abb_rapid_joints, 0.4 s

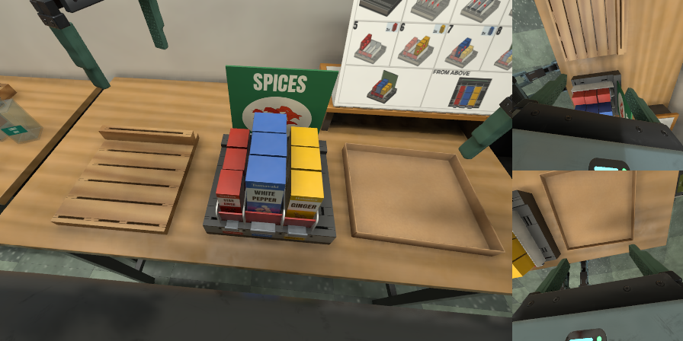R joints 137 67 -86 118 107 -106 53, 414 -330 1058, 0 0 -100, 0 -100 0, 109. L joints 143 40 -88 96 -68 106 -53, 488 208 1124, 0 0 -100, 93 -37 0, 107. Torso joints 389. Base. Camera 193 6 1282, 58 5 -81, 8 -100 0
T_ROB_R: MoveAbsJ [137.4,67.2,-85.7,117.6,107.2,-105.7,52.8], vmax, fine, tool0;
T_ROB_R: g_MoveTo 108.9;
T_ROB_L: MoveAbsJ [143.2,40.4,-87.6,96.0,-68.4,105.8,-52.6], vmax, fine, tool0;
T_ROB_L: g_MoveTo 106.8;
Set_torso [389.3];
Set_base [0.0,0.0,0.0];

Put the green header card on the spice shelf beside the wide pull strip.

T_ROB_R: MoveAbsJ [138.1,67.0,-85.2,117.4,107.6,-106.3,52.9], vmax, fine, tool0;
T_ROB_L: MoveAbsJ [145.6,45.4,-88.7,98.4,-67.3,107.1,-58.0], vmax, fine, tool0;
T_ROB_L: g_MoveTo 110.0;
Set_torso [384.9];
Set_base [0.1,-0.2,0.0];
